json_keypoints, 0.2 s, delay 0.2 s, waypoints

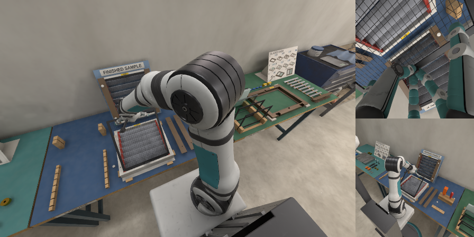R 597 200 267, 62 3 -79, 79 -2 62, 0, tips 0 -9 147, 94 -30 143, 6 4 147, -6 4 146, -89 -29 145. Base. Camera 12 157 845, 59 -26 -76, -40 -92 0
{"arm": {"points": [523.1, 195.9, 361.0, 589.3, 199.9, 260.5, 605.2, 199.5, 272.9], "thumb": [0.0, -9.4, 146.6], "index": [94.0, -30.5, 143.5], "middle": [6.2, 3.9, 146.9], "ring": [-6.3, 4.1, 146.0], "little": [-89.3, -29.2, 145.1]}, "base": [0.0, 0.0, 0.000]}

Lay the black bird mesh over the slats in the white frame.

{"arm": {"points": [564.3, 198.5, 341.5, 611.7, 202.6, 229.7, 643.8, 201.7, 249.7], "thumb": [-2.0, 19.2, 123.9], "index": [93.8, -30.4, 143.6], "middle": [2.9, -15.3, 134.8], "ring": [-2.2, -15.9, 133.0], "little": [-89.8, -29.0, 144.4]}, "base": [-0.4, -0.7, 0.000]}
